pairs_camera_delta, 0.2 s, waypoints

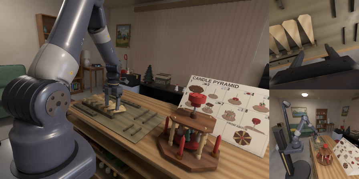R -128 93 762, -9 96 27, 79 23 -57, 74. Base. Camera 1287, 7 -95 -30

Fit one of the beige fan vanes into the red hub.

position x=+0 y=+6 z=+2 rotation rx=-0.1 ry=+0.3 rz=+0.3 | base forward=+0 left=+0 turn_left=+0.0
